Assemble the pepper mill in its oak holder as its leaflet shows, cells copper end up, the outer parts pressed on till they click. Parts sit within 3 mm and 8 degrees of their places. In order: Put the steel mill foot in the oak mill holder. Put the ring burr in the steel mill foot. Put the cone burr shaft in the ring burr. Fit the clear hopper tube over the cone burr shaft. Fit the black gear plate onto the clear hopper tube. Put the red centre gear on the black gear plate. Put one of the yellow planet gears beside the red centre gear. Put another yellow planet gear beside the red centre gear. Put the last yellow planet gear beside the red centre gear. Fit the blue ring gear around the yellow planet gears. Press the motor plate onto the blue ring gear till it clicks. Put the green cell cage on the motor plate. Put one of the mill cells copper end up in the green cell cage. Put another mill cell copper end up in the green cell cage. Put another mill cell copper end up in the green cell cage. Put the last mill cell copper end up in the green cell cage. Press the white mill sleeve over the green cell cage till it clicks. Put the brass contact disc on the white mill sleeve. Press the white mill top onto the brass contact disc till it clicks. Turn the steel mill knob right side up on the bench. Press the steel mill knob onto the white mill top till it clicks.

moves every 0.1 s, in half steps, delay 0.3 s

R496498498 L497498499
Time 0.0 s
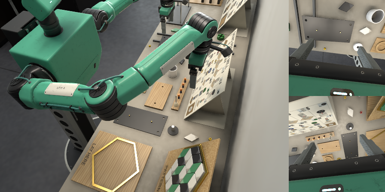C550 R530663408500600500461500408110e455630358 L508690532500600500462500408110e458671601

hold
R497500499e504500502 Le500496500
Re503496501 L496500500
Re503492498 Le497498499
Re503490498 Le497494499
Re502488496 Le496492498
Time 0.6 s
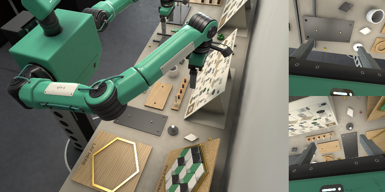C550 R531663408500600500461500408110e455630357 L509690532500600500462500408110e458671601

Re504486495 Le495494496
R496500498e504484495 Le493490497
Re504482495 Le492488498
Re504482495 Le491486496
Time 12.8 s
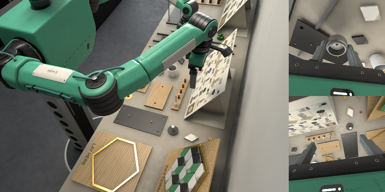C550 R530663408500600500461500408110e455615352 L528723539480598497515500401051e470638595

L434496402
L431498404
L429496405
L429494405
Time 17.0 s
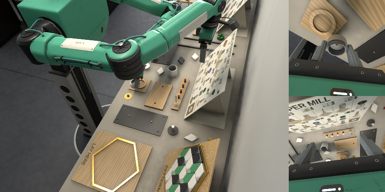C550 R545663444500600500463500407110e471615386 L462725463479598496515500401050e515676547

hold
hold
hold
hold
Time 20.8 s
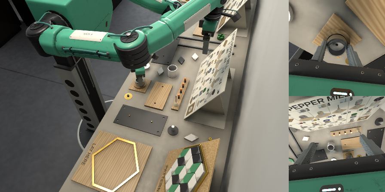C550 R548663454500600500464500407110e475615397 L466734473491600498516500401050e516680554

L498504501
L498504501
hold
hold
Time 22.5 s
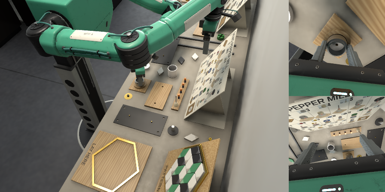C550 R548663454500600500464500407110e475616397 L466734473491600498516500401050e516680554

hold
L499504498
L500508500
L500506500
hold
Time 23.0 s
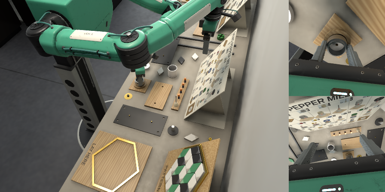C550 R548663454500600500464500407110e475615397 L466734473491600498516500401050e516680555

hold
L498504501e503494498
L498510501
L498508501
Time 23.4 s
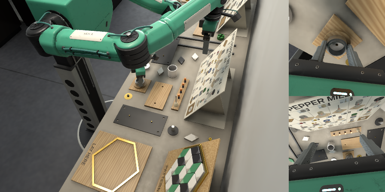C550 R548663454500600500464500407110e475615397 L466735473491600498516500401050e516681555

L498504501
hold
hold
L498500501500502500514
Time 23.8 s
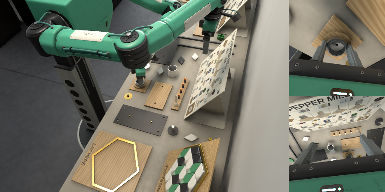C550 R548663454500600500464500407110e475616397 L466737473491600498516500401050e516680555

L498500501501502502511
hold
hold
hold
hold
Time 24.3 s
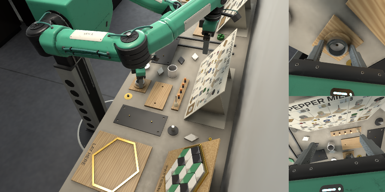C550 R548663454500600500464500407110e475616397 L466737473490600498515500401061e516680555

L500476500
L501452502
L506440506499502498500
L514444510499506498500
L522458517499518498500
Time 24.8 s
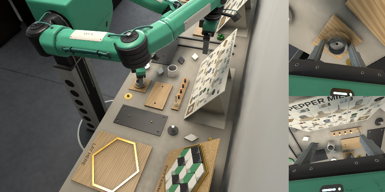C550 R548663454500600500464500407110e475616397 L466734473491600498515500401061e516680555

L529474520496530498500
L536486524494538499500
L543494527494540499500
L545496531494540499500e511462552
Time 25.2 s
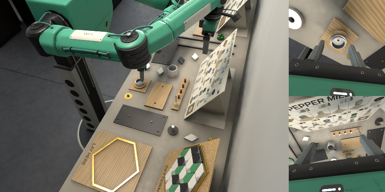C550 R548663454500600500464500407110e475615397 L470724476491600498506499400061e519674557

L542496530494538499500e508462551
L542496530493538497500
L543498532495540496489
L543498532495540496500
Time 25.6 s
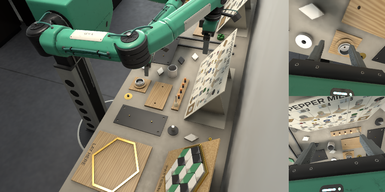C550 R548663454500600500464500407110e475616397 L479723481492600496478494403061e522667566

L543498532496538498500
L543498532494538499500
L543496532494538499500
L543496532493540497500
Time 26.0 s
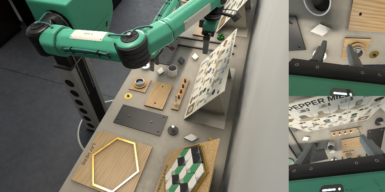C550 R548663454500600500464500407110e475615396 L489723488492600494451491413050e522661577

L545494531493540497500
L545494531496540498500
L547494530496538498500
L546496528493538497500e491474534
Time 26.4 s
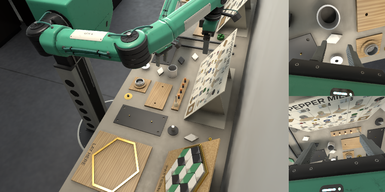C550 R548663454500600500464500407110e475615396 L498722495491599492429488431050e521655588

L545496531493538497500
L545498531495540496500
L543498532496540498500
L544498529494538499500
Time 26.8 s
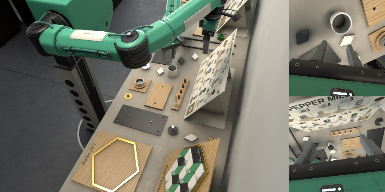C550 R548663454500600500464500407110e475615396 L509722501491599490412487454050e518650596

L541496528494538499500
L541496528495540496500
L539494528495540496500
L537496526493540497500
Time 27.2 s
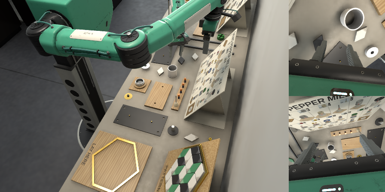C550 R548663454500600500464500407110e475615396 L518722508489599489403487480050e516647603

L538496523494540499500
L538496523495538496500
L539496521495538496500
L537498522493540497500
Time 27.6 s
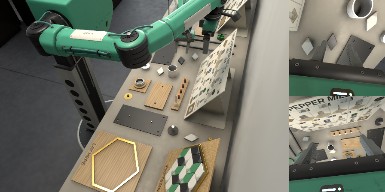C550 R548663454500600500464500407110e475615396 L526721513488599489401488506050e514645607

L537498522494540499500e501492502
L535500523496538498500e503492498
L534498521495538496500
L530496519493538497500
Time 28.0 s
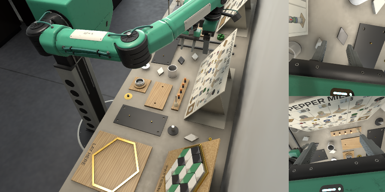C550 R548663454500600500464500407110e475615396 L534721517486598488406491534050e512644609

L532494518493540497500
L532496518496540498500
L531498516496538498500
L530498514493538497500
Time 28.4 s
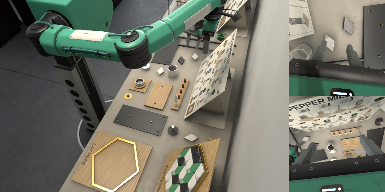C550 R548663454500600500464500407110e475616396 L543721523484598488421495562050e512643610

L530500514493536497500
L536500516496526498500
L547500518499514498500
L565500521e518498472
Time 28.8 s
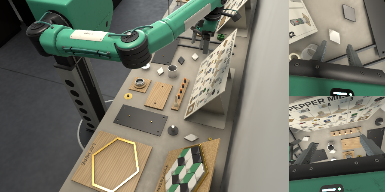C550 R548663454500600500464500407110e475615396 L550721526482598489442499581050e513643609

L582504522
L599510511
L605516494
L601520473
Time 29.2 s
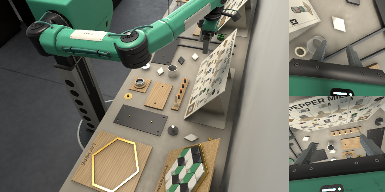C550 R548663454500600500464500407110e475615396 L560721530482598489450500586050e514643607

L588522457e543518384
L557522436e533518390
L525516426e523516408
L500516432
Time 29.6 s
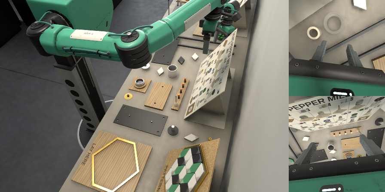C550 R548663454500600500464500407110e475615396 L583725528481598489450500586050e521646593

L492512449
L489508471
hold
hold
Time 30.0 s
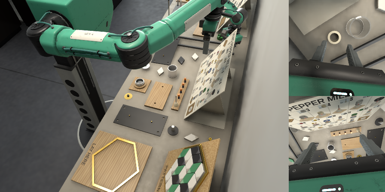C550 R548663454500600500464500407110e475615396 L589730515482598490450500586050e526649575

hold
hold
hold
hold
L497496499
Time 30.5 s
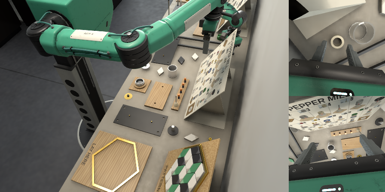C550 R548663454500600500464500407110e475615396 L588731512482598490449500586050e526650573

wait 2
L493512497
L491526496
L491532496
L494522499
L494512499
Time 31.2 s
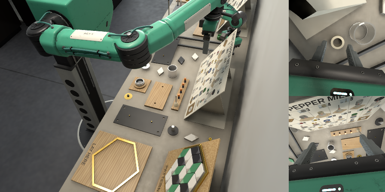C550 R548663454500600500464500407110e475615396 L588732512482598490449500586050e526651573

hold
hold
L497496499500500500460
L497496499500500500460
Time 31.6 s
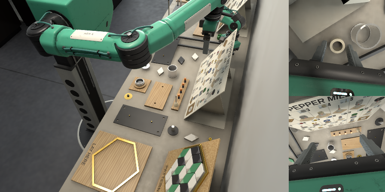C550 R548663454500600500464500407110e475615396 L587737512482598490449500586050e526654572

L497496499500500500460
L497498499500500500490
L497498499500500500490
L494498499500502500490
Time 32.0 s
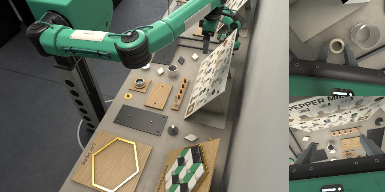C550 R548663454500600500464500407110e475615396 L587737512482598489449500586036e526654571

hold
hold
L497498499
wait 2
L500474504
L504452514
L509440537
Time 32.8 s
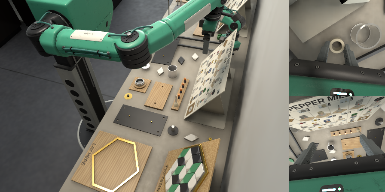C550 R548663454500600500464500407110e475615396 L587737512482598490450500587036e526654571

L508444559e500470533
L497446570
L474450572
L440460563
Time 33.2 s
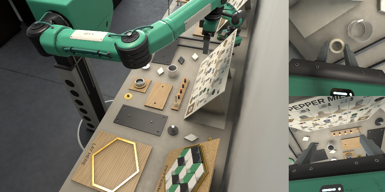C550 R548663454500600500464500407110e475615396 L588730515482598490450500587036e526650575

L414466551
L394474526e461480585
L387478504
L393484484501498502500
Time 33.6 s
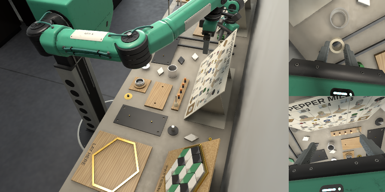C550 R548663454500600500464500407110e475615396 L584720530482598490450500587036e522644592

L409488474501494502500
L423490470501482502500
L433492471498468501500
L433494469498462501500
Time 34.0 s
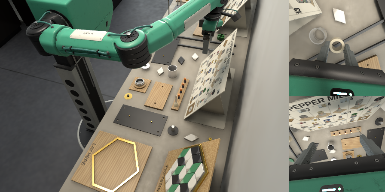C550 R548663454500600500464500407110e475615396 L563716533483598490450500586036e514641608

L430496463500460500500e495496508
L427496458500462500500
L422494454500462500500
L420494451500460500500
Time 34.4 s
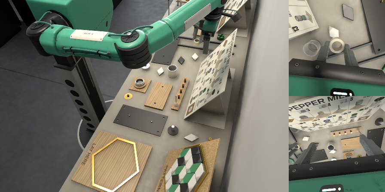C550 R548663454500600500464500407110e475615396 L548714527484598486434500575036e510641613

L417494446500460500500
L413494443498460501500
L411494440498460501500
L411494440500460500500e525512461
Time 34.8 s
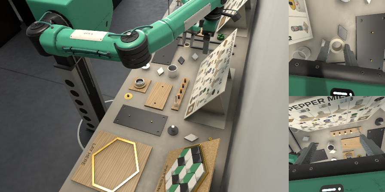C550 R548663454500600500464500407110e475616396 L533714518489598483416500554036e510640614

L411496440501462502500
L412496442501462502500
L409496441500460500500
L408494439500460500500
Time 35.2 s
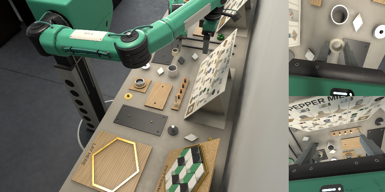C550 R548663454500600500464500407110e475615396 L515713506495598480404501527036e513643608

L410492438498460501500
L411494440498460501500
L412496442500460500500e522542387
L413498439500462500500e516542375
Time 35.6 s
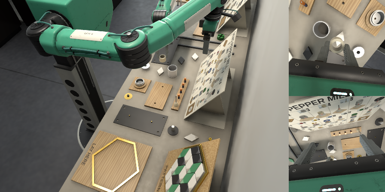C550 R548663454500600500464500407110e475615396 L497713494500598480400500500036e520649594

L417502439500462500500
L428516448500464500500
L440530460500470500500
L460548478500484500500
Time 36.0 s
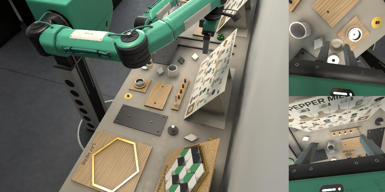C550 R548663454500600500464500407110e475615397 L479712482506598480404500472035e524658571

L479560492500494500500
L490554499
L495538503
L497520502
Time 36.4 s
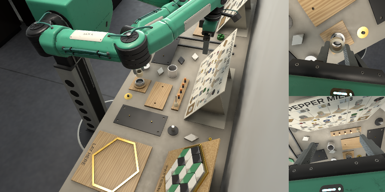C550 R548663454500600500464500407110e475615397 L467716473510598482412500453035e521670553

hold
hold
hold
hold
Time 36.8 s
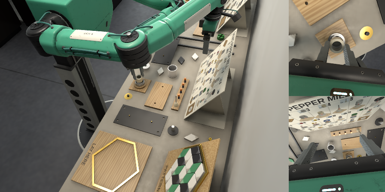C550 R548663454500600500464500407110e475615397 L466727473510598482412500452035e519675554

hold
L500500500
hold
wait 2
L498506501
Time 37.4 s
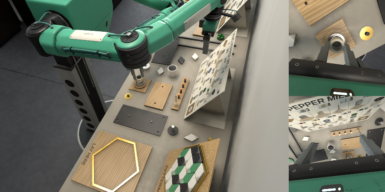C550 R548663454500600500464500407110e475616397 L466727473510598482412500452035e519675554

L500512500
hold
hold
hold
L497498499493500497500
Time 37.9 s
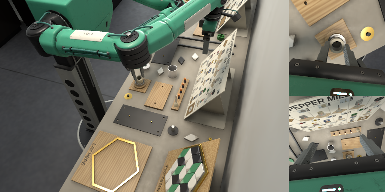C550 R548663454500600500464500407110e475615397 L466729473510598482412500452035e518675555

L496496498487500494500
L496494498489500493500
hold
hold
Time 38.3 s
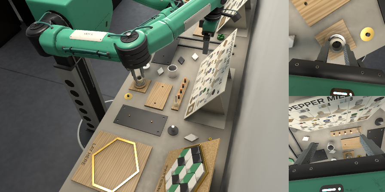C550 R548663454500600500464500407110e475616397 L466728473511597479412500452035e518676555

hold
L497504499e504494502
L497506499
hold
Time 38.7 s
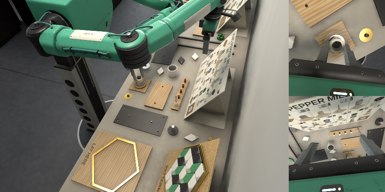C550 R548663454500600500464500407110e475616397 L466728473514596476412500452035e518676556

hold
L499504498
hold
hold
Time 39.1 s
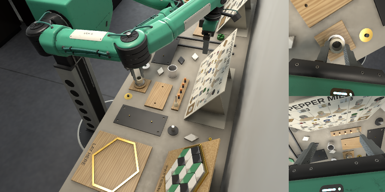C550 R548663454500600500464500407110e475615397 L466728473514596475412500452035e518676556

L498504501
L499504503
hold
hold
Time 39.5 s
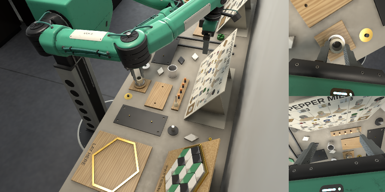C550 R548663454500600500464500407110e475615397 L466728473513596475412500452035e518676556

L499504503
hold
L499504503
L499504503
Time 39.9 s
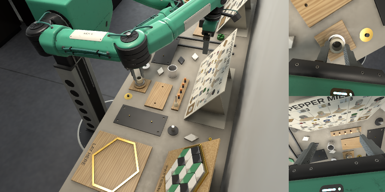C550 R548663454500600500464500407110e475615397 L466729473513596475412500452035e518676557

hold
hold
L501498502511500507500
L500492500521500511500
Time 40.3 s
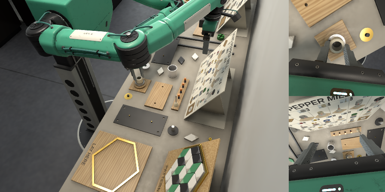C550 R548663454500600500464500407110e475615397 L466729473514596475412500452035e518676557

L499492498517500508500
L497494499507500503500
hold
hold
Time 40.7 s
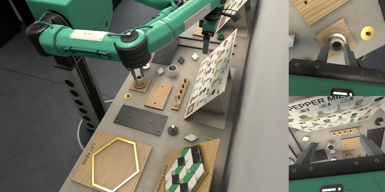C550 R548663454500600500464500407110e475615397 L466728473509598484412500452035e519675555

hold
hold
L497506499
L496512498
